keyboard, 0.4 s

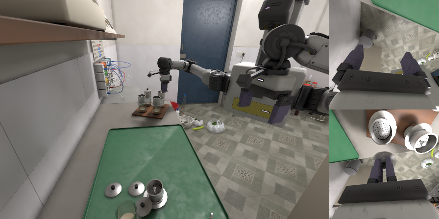R 5 323 1020, 0 100 -1, -17 1 99, 12. L 270 177 383, 0 100 0, -30 0 95, 94. Base. Camera 1329, 1 43 90, 100 -2 0

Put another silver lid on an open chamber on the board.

R> a18 w85 x5
